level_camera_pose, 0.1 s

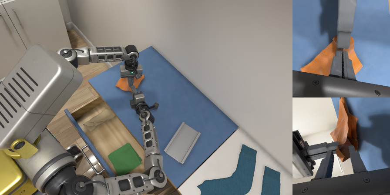R 29 921 603, -33 26 91, 9 97 -25, 33. L 16 916 642, 3 98 -17, -98 0 -19, 2. Base. Camera 1789, 9 85 52, 99 -11 0
R507730401467526591509597475033 L504729410503598483402500481002 B500500500

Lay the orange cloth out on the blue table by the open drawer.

R507730401467526591509597475025 L504729410503598483402500481000
